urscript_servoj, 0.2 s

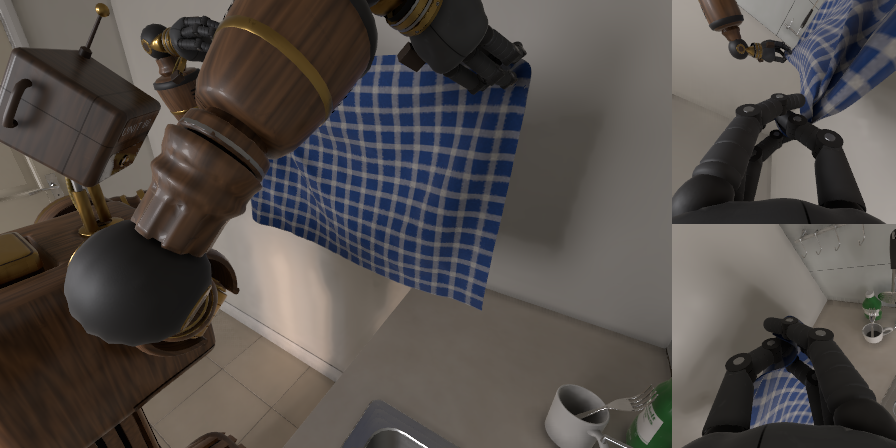R joints 36 137 85 -71 69 -30, 369 -631 1556, 79 -46 -41, -61 -54 -58, 0, tips 0 0 142, 23 -12 140, 0 12 151, -23 -11 140. L joints 101 -18 96 -110 95 137, 340 -106 1607, 5 -100 -4, 87 6 -50, 0, tips 0 1 142, 23 13 140, 0 -12 149, -23 12 140. Torso joints 673. Camera -137 -731 1569, 72 53 -45, 59 -81 -2
servoj([0.6334, 2.3903, 1.4763, -1.2339, 1.1970, -0.5233]) # right
rq_move(255) # right
set_thumb([0.000, 0.000, 0.142]) # right
set_index([0.023, -0.012, 0.140]) # right
set_middle([0.000, 0.012, 0.151]) # right
set_ring([-0.023, -0.011, 0.140]) # right
servoj([1.7606, -0.3190, 1.6813, -1.9271, 1.6552, 2.3849]) # left
rq_move(255) # left
set_thumb([0.000, 0.001, 0.142]) # left
set_index([0.023, 0.013, 0.140]) # left
set_middle([0.000, -0.012, 0.149]) # left
set_ring([-0.023, 0.012, 0.140]) # left
set_torso([0.673])

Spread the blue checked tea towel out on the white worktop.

servoj([0.6507, 2.4141, 1.4276, -1.2831, 1.2908, -0.5827]) # right
set_thumb([0.000, 0.018, 0.130]) # right
set_middle([0.000, -0.015, 0.139]) # right
set_ring([-0.023, -0.012, 0.140]) # right
servoj([1.7527, -0.3320, 1.7098, -1.9178, 1.6471, 2.3723]) # left
set_thumb([0.000, -0.018, 0.130]) # left
set_middle([0.000, 0.011, 0.139]) # left
set_ring([-0.023, 0.013, 0.140]) # left
